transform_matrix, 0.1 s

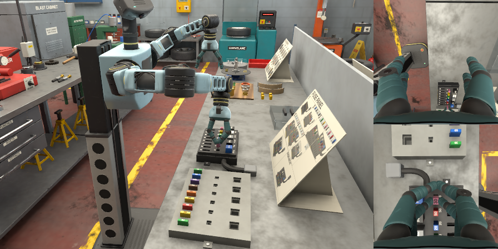R 425 -220 954, -5 -43 -90, -99 11 1, 0, tips 19 -2 130, 19 6 132, -19 10 130, -19 -11 130. L 381 310 1128, 0 0 -100, 99 -11 0, 112, tips 19 66 131, 19 -66 131, -19 -66 131, -19 66 131. Base. Camera 396 -1248 1473, -8 91 -40, 100 8 -1
right matrix: -0.094 -0.994 -0.053 0.425 -0.897 0.108 -0.430 -0.220 0.433 0.007 -0.901 0.954; gripper: 0.000; thumb: 0.019 -0.002 0.130; index: 0.019 0.006 0.132; middle: -0.019 0.010 0.130; ring: -0.019 -0.011 0.130
left matrix: 0.109 0.994 -0.004 0.381 0.994 -0.109 0.002 0.310 0.002 -0.004 -1.000 1.128; gripper: 0.112; thumb: 0.019 0.066 0.131; index: 0.019 -0.066 0.131; middle: -0.019 -0.066 0.131; ring: -0.019 0.066 0.131
base: 0.000 0.000 0.000

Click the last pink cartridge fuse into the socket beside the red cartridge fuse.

right matrix: -0.095 -0.994 -0.050 0.426 -0.900 0.107 -0.423 -0.220 0.426 0.005 -0.905 0.946; thumb: 0.019 0.023 0.112; index: 0.019 -0.034 0.097; middle: -0.019 -0.027 0.102; ring: -0.019 0.026 0.102
left matrix: 0.109 0.994 -0.004 0.381 0.994 -0.109 0.003 0.309 0.002 -0.005 -1.000 1.129
